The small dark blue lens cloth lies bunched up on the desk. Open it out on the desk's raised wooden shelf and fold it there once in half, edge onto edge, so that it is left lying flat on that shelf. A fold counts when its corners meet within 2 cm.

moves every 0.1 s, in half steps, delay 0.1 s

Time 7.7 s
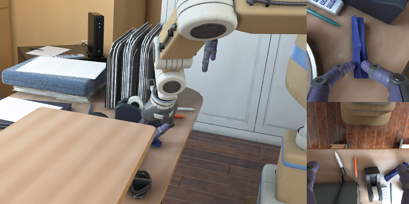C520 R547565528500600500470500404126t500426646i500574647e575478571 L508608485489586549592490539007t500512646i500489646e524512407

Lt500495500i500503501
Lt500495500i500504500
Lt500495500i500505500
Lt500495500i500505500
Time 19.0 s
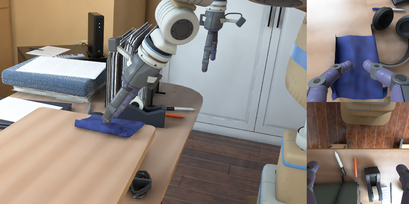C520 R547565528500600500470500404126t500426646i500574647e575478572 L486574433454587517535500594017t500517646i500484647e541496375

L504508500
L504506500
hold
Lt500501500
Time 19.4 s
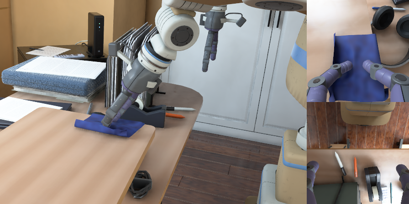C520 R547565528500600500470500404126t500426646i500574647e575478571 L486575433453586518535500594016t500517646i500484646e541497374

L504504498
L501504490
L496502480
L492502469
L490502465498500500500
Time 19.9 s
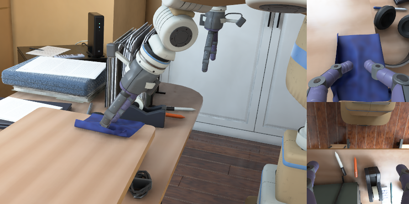C520 R547565528500600500470500404126t500426646i500574647e575478571 L484575429453587518535499594018t500519646i500484646e543498372

L490502465t500498500e512502486
L490502465i500498500
L490502463t500497500
L492502467
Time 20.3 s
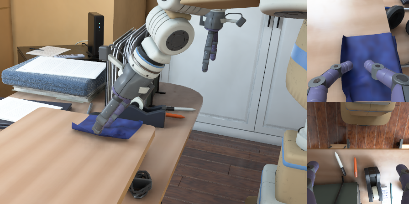C520 R547565528500600500470500404126t500426646i500574647e575478571 L482575423453586518535499594019t500519646i500483646e546499368

L495502476t500497500i500500501
L501502490i500501500
Lt500497499
hold
L503502496t500497499
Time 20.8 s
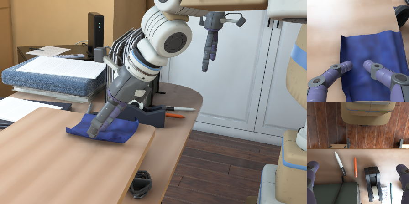C520 R547565528500600500470500404126t500426646i500574647e575478571 L481575420453586518535500594016t500517646i500484646e548500367

L501502490
L498502482
L495502478
L495502478i500499501
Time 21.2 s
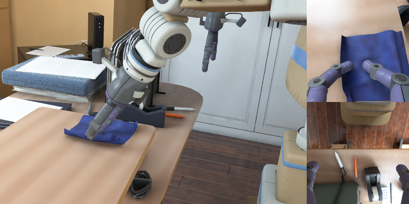C520 R547565528500600500470500404126t500426646i500574647e575478571 L480575417453586518535500594015t500516646i500484646e549500366

L495502476t500499500
L495502478i500498501
L498502486
hold
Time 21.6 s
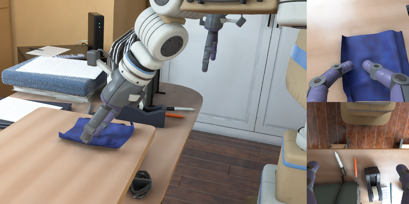C520 R547565528500600500470500404126t500426646i500574647e575478571 L478575413453586518535500594015t500516646i500485646e550501365

Lt500499500i500497501
hold
Lt500505500i500491500
L504498498490500503500t500508500i500488500
L504496498485500506500t500509500i500488500
L504496498488500503500t500507501i500495501
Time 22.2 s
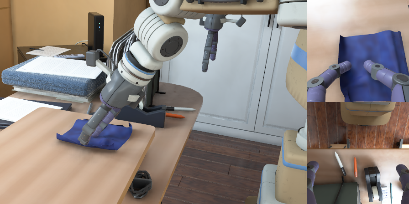C520 R547565528500600500470500404126t500426646i500574647e575478571 L478575413452586515535504594027t500520645i500477646e549501366

L502498498494500501500t500506501i500501500
L502498496t500500501i500504499
Lt500498500
L502500498
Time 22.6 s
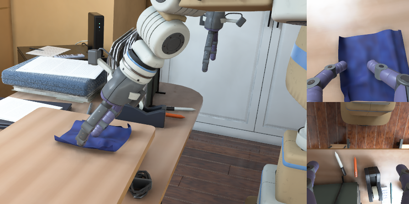C520 R547565528500600500470500404126t500426646i500574647e575478572 L478575412451586512535507593032t500524646i500476646e549500366

L502498498
L504492500t500498500i500501500
L504482500
L499474492504500500500i500501500
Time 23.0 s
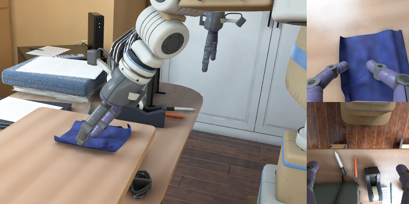C520 R547565528500600500470500404126t500426646i500574647e575478572 L478574411451586512535507593028t500521646i500477646e549500366

L496470484508500497500t500502501i500500501
L496470480510500497500
L496472480508500497500t500502500
L497480488506500497500
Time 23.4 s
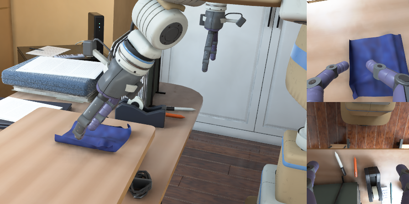C520 R547565528500600500470500404126t500426646i500574647e575478572 L477569408453586516535502594029t500523646i500477647e552500363

hold
hold
hold
L501508490t500495500i500505500
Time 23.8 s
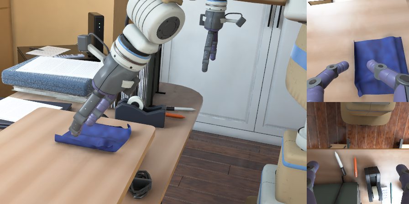C520 R547565528500600500470500404126t500426646i500574647e575478572 L476567407453587518535500594029t500523646i500477647e552500363

L498520480
L498524482i500505500
L501520492i500503499
L502516498t500498500i500504499
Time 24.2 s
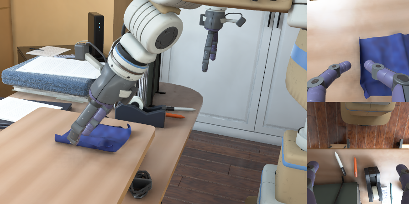C520 R547565528500600500470500404126t500426646i500574647e575478572 L475572404453587518535500594020t500519646i500482647e553502362

R504498502 L504516500
hold
Li500499501
L502496502
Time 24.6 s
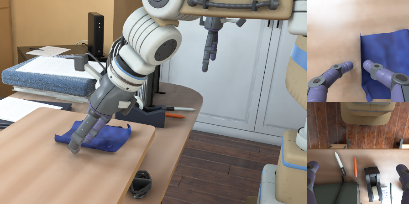C520 R547565528500600500470500404126t500426646i500574647e575478572 L475575403453587518535500594016t500517646i500484646e553503362

hold
Lt500496500i500505500
hold
L505496505t500495500i500505500
L505496507t500496500i500505500
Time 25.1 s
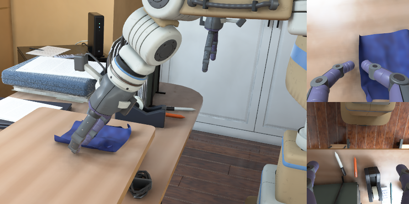C520 R547565528500600500470500404126t500426646i500574647e575478572 L475575404453587518535500594008t500513646i500488647e553503362

L505496509t500496500i500505500
L505496507t500496500i500505500
L505496505t500496500i500505500
L504496503t500496500i500505500
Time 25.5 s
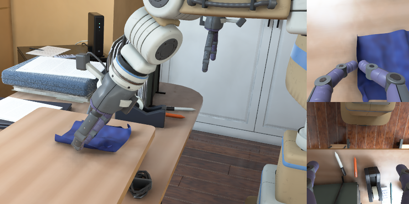C520 R547565528500600500470500404126t500426646i500574647e575478572 L476575405453587518535500594000t500508646i500493647e553503362

Lt500495500i500506500
Lt500494500i500507499
Lt500497499i500504498
Lt500494497i500509496
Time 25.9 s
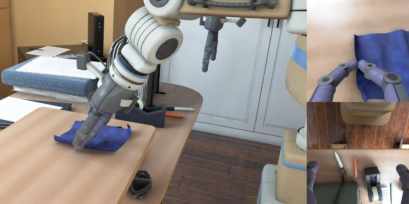C520 R547565528500600500470500404126t500426646i500574647e575478572 L476574405453587518535500594000t500508648i500493649e553503362

Lt500494497
hold
L502494502498500500500
L505484505494500503500e495484507
L505472509489498505500
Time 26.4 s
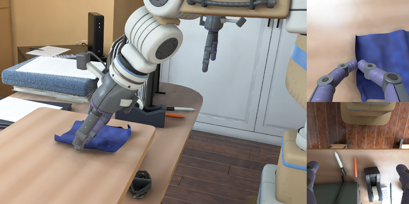C520 R547565528500600500470500404126t500426646i500574647e575478572 L476574405453587516535501594000t500508647i500493648e552502363

L506464515487498506500
L509464521487498506500
L509466527485498506500
L512470533485498506500
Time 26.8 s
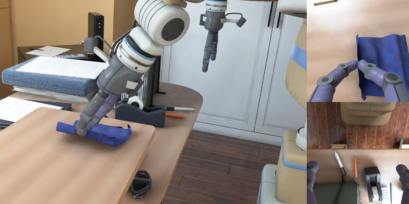C520 R547565528500600500470500404126t500426646i500574647e575478572 L477567409449586507533513593000t500508647i500493648e549497366

L514474537486498504500
L515480539486498504500
L515486541487500506500
L517494540487500506500
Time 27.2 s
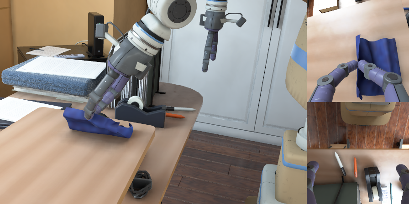C520 R547565528500600500470500404126t500426646i500574647e575478572 L479563417446584498532523592000t500508647i500493648e543491374

L517500542484498504500
L515506541484498504500
L515512539486498504500
L514518533487498506500
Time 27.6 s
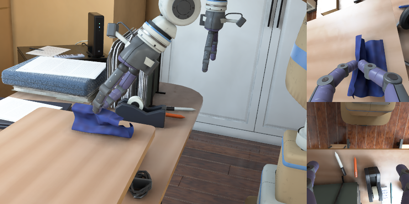C520 R547565528500600500470500404126t500426646i500574647e575478572 L482565425444582488530533589000t500508647i500493648e536487387

L512522529487498506500e471488574
L511524525486498504500e475486578
L508522517486498504500e478496571
L505522511486498504500
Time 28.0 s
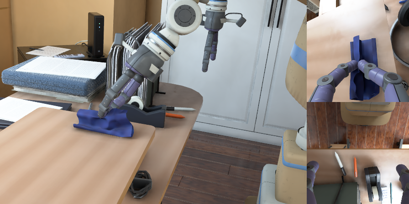C520 R547565528500600500470500404126t500426646i500574647e575478571 L483570429441578479527543586000t500508647i500493648e530484402

L503510506490500503500
L504502502
hold
hold
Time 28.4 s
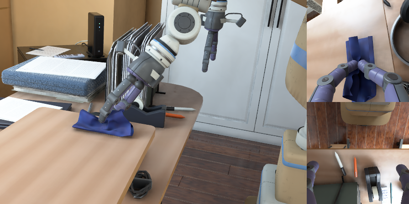C520 R547565528500600500470500404126t500426646i500574647e575477571 L483572430440576476527547584000t500508647i500493648e529485407

hold
L502478496512496497500
L501458490525494493500
L501448490529494492500
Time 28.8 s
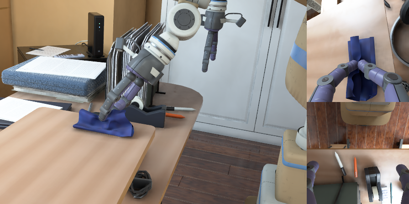C520 R547565528500600500470500404126t500426646i500574647e575477571 L483568429443580481526539588000t500508647i500493648e532484399

L501446492529494492500
L504444500527496493500
L504442503523498493500
L505442509521500493500
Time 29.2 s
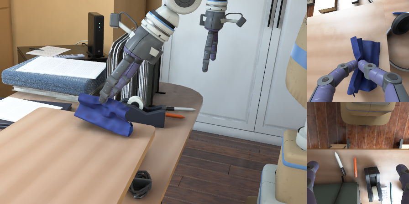C520 R547565528500600500470500404126t500426646i500574647e575478572 L484558428447585496525520595000t500508647i500493648e539481385

L506448515521500493500
L509460525518500496500
L510472537514500496500
L516484550510500497500e493484525
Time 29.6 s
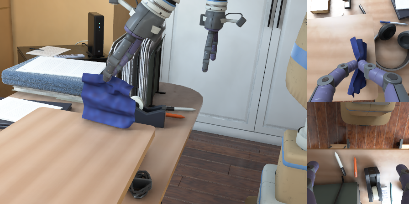C520 R547565528500600500470500404126t500426646i500574647e575478572 L485549434450586507525506597000t500507647i500493648e542480382

L519494558506500497500e486482538
L520498562506500499500e483488540
L517504558506500499500e482494536
L515516544504500500500
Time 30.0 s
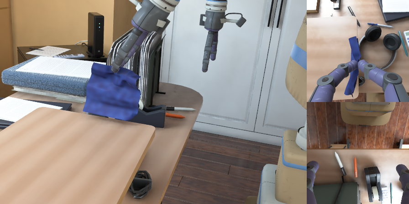C520 R547565528500600500470500404126t500426646i500574647e575478571 L488549446451587511525502597000t500507647i500493648e540477389

L512528535
L509538525502500500500
L508548517
L508552513
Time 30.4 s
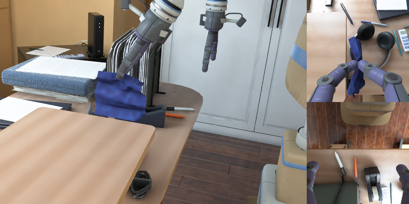C520 R547565528500600500470500404126t500426646i500574647e575478571 L489558451452587512525500597000t500507647i500493648e536480394

L505548511
L505530507
hold
hold
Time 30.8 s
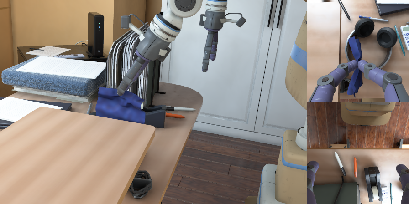C520 R547565528500600500470500404126t500426646i500574647e575478571 L490565453452587512525500597000t500507647i500493648e533483396

hold
hold
hold
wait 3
L498504484
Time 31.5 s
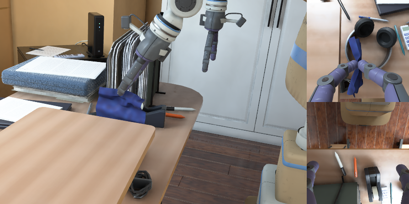C520 R547565528500600500470500404126t500426646i500574647e575478571 L490565453452587512525500597000t500507647i500493648e533483396

L494510466
L491516457
L491518457
L491520459e510518467
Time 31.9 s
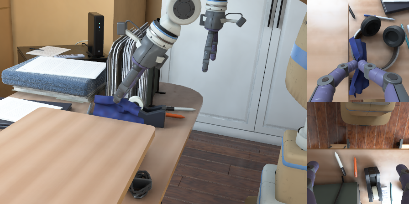C520 R547565528500600500470500404126t500426646i500574647e575478571 L488568445452587512525500597000t500507647i500493648e535488389

L493520461
L491514461
L491512461
L491508461
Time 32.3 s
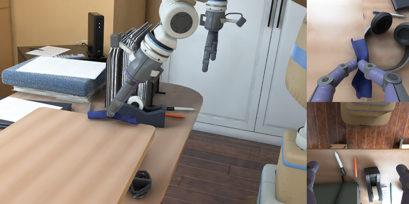C520 R547565528500600500470500404126t500426646i500574647e575478572 L485573436452587512525500597000t500507647i500493648e538491381

L493504459e516532464
L493500457e520526463
L491498457e520520467
L491496459e519514474
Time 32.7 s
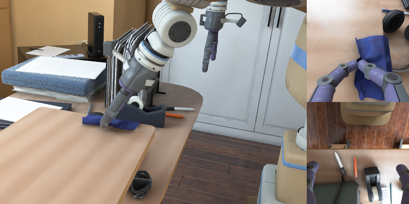C520 R547565528500600500470500404126t500426646i500574647e575478572 L483574427452587513525500597000t500507647i500493648e542496374

L491496457e521512473
L491496455
L491496455
L491498457
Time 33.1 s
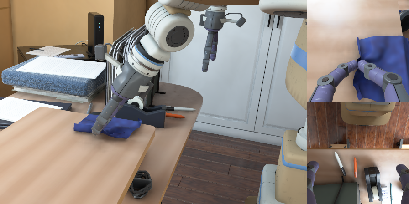C520 R547565528500600500470500404126t500426646i500574647e575478572 L481574417452587512525500597000t500507647i500493648e547499368

L491496457
L491496457
L491496459
L495496474
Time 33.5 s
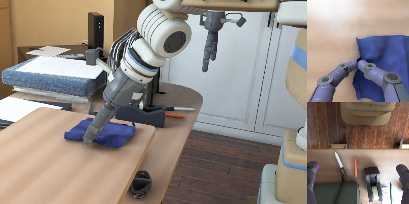C520 R547565528500600500470500404126t500426646i500574647e575478572 L478574408452587512525500597000t500507647i500493648e551502364

hold
hold
hold
hold
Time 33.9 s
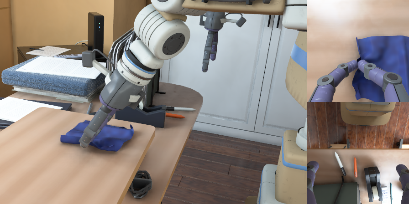C520 R547565528500600500470500404126t500426646i500574647e575478572 L478574407452587512525500597000t500507647i500493648e552502363

L504490503494502503500
L505482507486502504500
L506476513484502504500
L506474519484502504500
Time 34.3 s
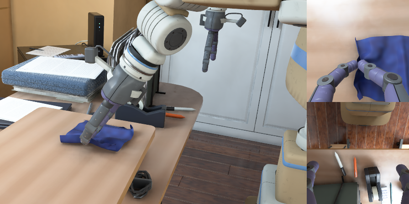C520 R547565528500600500470500404126t500426646i500574647e575478572 L478571408450586507526508596000t500507647i500493648e550500365

L509474521484502504500
L511476523484502504500
L511480527485502506500
L512484531485502506500e469468546
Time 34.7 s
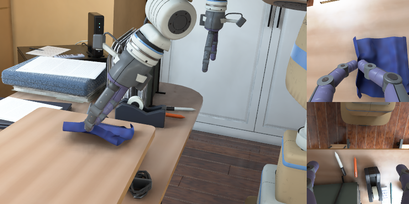C520 R547565528500600500470500404126t500426646i500574647e575478572 L480567412447585498527519594000t500508647i500493648e545495371

L512486535482502504500
L512488533484502504500
L509494521
L505496507496500500500
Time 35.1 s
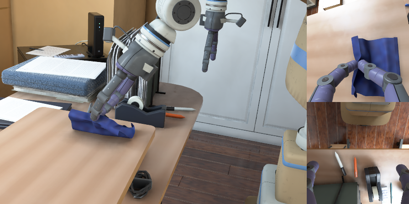C520 R547565528500600500470500404126t500426646i500574647e575478572 L481565418445583490528529592000t500508647i500493648e540489380

hold
L502496502500500500500
hold
hold
L508492515492500503500
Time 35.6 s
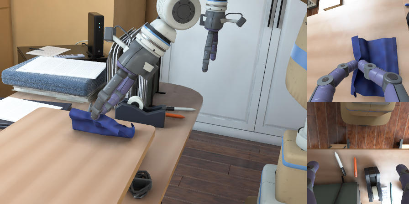C520 R547565528500600500470500404126t500426646i500574647e575478572 L481565418445583490528529592000t500508647i500493648e539489380

L512490531485502506500e475472559
L513492541483502506500e471464578
L513498539484502504500e476466583
L513506539484502504500e476474589
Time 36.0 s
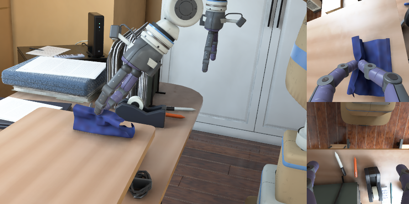C520 R547565528500600500470500404126t500426646i500574647e575478572 L483564424442580483527539588000t500508647i500493648e534482394

L512514537485502506500e477488593
L512520533485502506500e480494589
L512522531486502504500e486498588
L509522525488502503500
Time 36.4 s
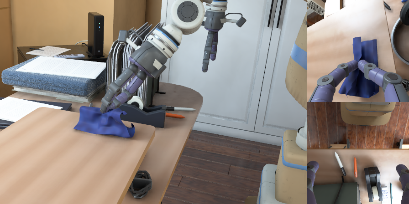C520 R547565528500600500470500404126t500426646i500574647e575478571 L484568431439575475527550583000t500508647i500493648e531480413

L508522519490502503500
L505512511
hold
hold
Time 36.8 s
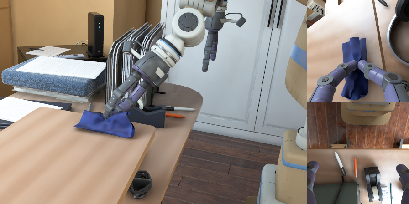C520 R547565528500600500470500404126t500426646i500574647e575478571 L485572434438573471527554579000t500508647i500493648e529482420

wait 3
L504496500t500496498i500507497
L504494500t500505499i500497499
L504492502t500515499i500485499
L503490506t500517499i500481499
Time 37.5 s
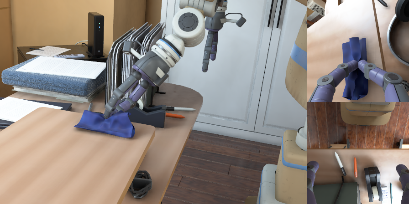C520 R547565528500600500470500404126t500426646i500574647e575478571 L485572434438573472527554580000t500510647i500493647e529482419

L503490508
L505488511
L507484511e506490517
L505480511e510480519
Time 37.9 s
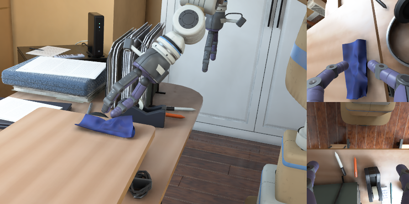C520 R547565528500600500470500404126t500426646i500574647e575478571 L486570436438573471527554579033t500525646i500475647e530480421

L505472509e516470514
L505466505502498500500
L507470495512496497500
L511478491523494493500
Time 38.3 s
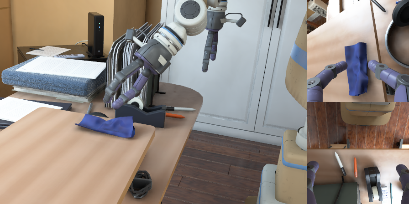C520 R548565528500600500470500404126t500426646i500574647e575478571 L486565437438573472526553580034t500525646i500475647e533474420

L515484488529494490500e510498412
L514484486529494490500e513504408
L514484484529494490500
L514488482529494490500
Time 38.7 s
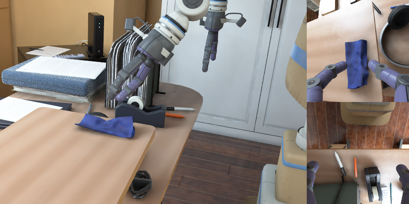C520 R547565528500600500470500404126t500426646i500574647e575478571 L489562435444581485525534591034t500525646i500475647e537474401

L516490480531496492500e524532400
L517494478531500492500e530544398
L517496474531500492500e536556397
L516496478527500493500e536560411
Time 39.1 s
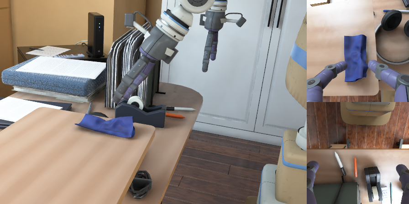C520 R547565528500600500470500404126t500426646i500574647e575478571 L492561430449586503525511596034t500525646i500475647e544482379

L510496485518500496500
L505498495
hold
hold
